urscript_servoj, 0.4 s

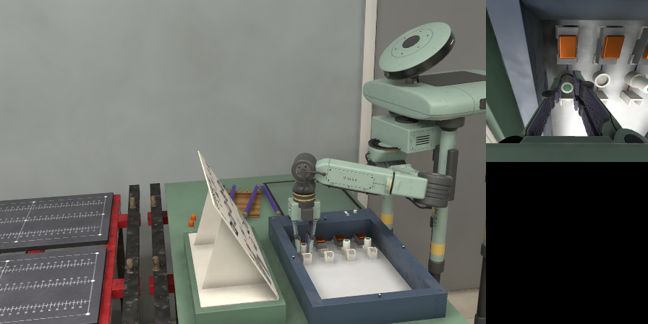R joints -79 101 77 112 75 98 69, 636 159 864, 0 0 -100, -97 26 0, 19. Torso joints 556. Base. Camera 1448 1579 1675, -38 -87 -32, -91 41 -2
servoj([-1.3773, 1.7603, 1.3364, 1.9600, 1.3054, 1.7107, 1.2087])
rq_move(215)
set_torso([0.556])
set_base([0.000, 0.000, 0.0000])

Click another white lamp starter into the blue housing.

servoj([-1.3776, 1.7593, 1.3379, 1.9612, 1.3068, 1.7095, 1.2082])
rq_move(179)
